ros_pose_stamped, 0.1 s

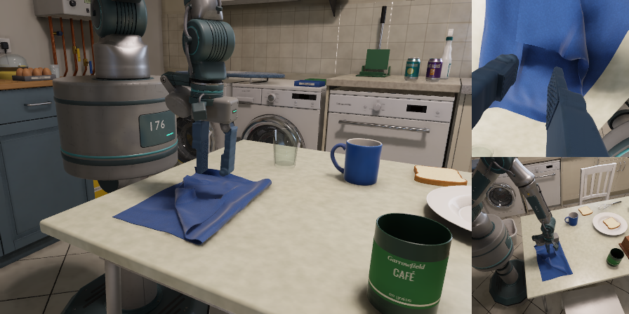R 440 -173 66, -6 1 -100, -99 -13 6, 39. Camera 852 -750 294, -49 83 -28, 86 51 1
pose: {position: {x: 0.4396, y: -0.1726, z: 0.0657}, orientation: {x: 0.751, y: -0.659, z: -0.026, w: 0.016}}
gripper: {position: 0.0392}

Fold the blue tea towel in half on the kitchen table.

pose: {position: {x: 0.4452, y: -0.1848, z: 0.0624}, orientation: {x: 0.801, y: -0.598, z: -0.021, w: 0.017}}
gripper: {position: 0.0432}
